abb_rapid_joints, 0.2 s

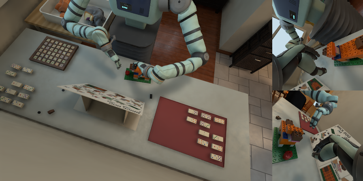R joints 30 38 -50 133 46 -72 49, 350 -6 877, 10 25 -96, 63 74 26, 3, tips 13 32 103, 18 48 104, 4 49 104. L joints 39 49 -34 109 138 -100 -57, 367 124 902, 5 -33 -94, 69 69 -20, 42, tips 12 -12 104, 17 -66 105, 3 -66 105. Torso joints 249. Base. Camera 777 199 1597, -39 -6 -92, -30 95 6
T_ROB_R: MoveAbsJ [30.3,37.9,-49.8,133.1,45.6,-71.9,49.1], vmax, fine, tool0;
T_ROB_R: g_MoveTo 3.5;
T_ROB_R: Set_thumb [13.1,32.3,103.4];
T_ROB_R: Set_index [17.7,47.8,104.2];
T_ROB_R: Set_middle [3.7,48.9,104.3];
T_ROB_L: MoveAbsJ [39.1,49.3,-33.9,108.5,138.1,-99.8,-57.4], vmax, fine, tool0;
T_ROB_L: g_MoveTo 41.7;
T_ROB_L: Set_thumb [12.1,-12.0,104.3];
T_ROB_L: Set_index [17.3,-66.5,105.3];
T_ROB_L: Set_middle [3.3,-66.2,104.9];
Set_torso [248.6];
Set_base [0.0,0.0,0.0];

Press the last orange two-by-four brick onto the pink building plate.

T_ROB_R: MoveAbsJ [35.4,38.9,-51.4,132.1,52.6,-69.1,43.7], vmax, fine, tool0;
T_ROB_R: g_MoveTo 7.5;
T_ROB_R: Set_thumb [13.1,29.2,104.3];
T_ROB_R: Set_index [17.7,49.6,104.7];
T_ROB_R: Set_middle [3.8,49.9,104.7];
T_ROB_L: MoveAbsJ [36.0,50.2,-30.4,107.4,137.3,-95.5,-57.2], vmax, fine, tool0;
T_ROB_L: g_MoveTo 42.2;
T_ROB_L: Set_thumb [12.2,-11.7,104.4];
T_ROB_L: Set_index [17.2,-66.6,105.3];
T_ROB_L: Set_middle [3.3,-66.3,104.8];
